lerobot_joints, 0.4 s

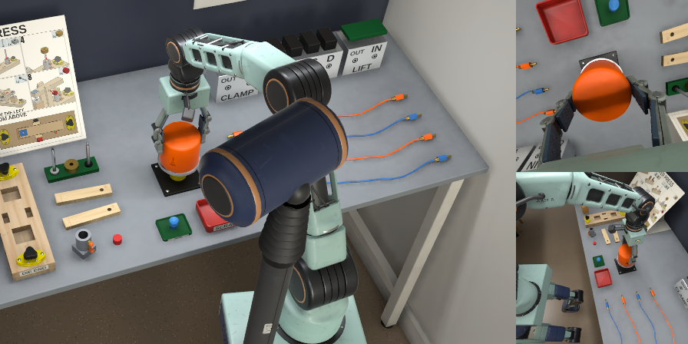R joints -15 27 11 95 -6 59 14, 496 204 979, 0 0 -100, -25 97 0, 89. Torso joints 329. Base. Camera -798 423 2427, 62 -20 -76, -17 -98 12
{"j1.pos": -15.2, "j2.pos": 26.9, "j3.pos": 11.1, "j4.pos": 94.5, "j5.pos": -5.7, "j6.pos": 59.3, "j7.pos": 13.8, "grip.pos": 64, "t1.pos": 329.4, "forward.pos": 0.0, "left.pos": 0.0, "turn_left.pos": 0.0}

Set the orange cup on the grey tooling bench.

{"j1.pos": -14.4, "j2.pos": 24.8, "j3.pos": 11.2, "j4.pos": 87.7, "j5.pos": -4.9, "j6.pos": 68.1, "j7.pos": 12.2, "grip.pos": 57, "t1.pos": 329.3, "forward.pos": 0.0, "left.pos": -0.1, "turn_left.pos": 0.0}
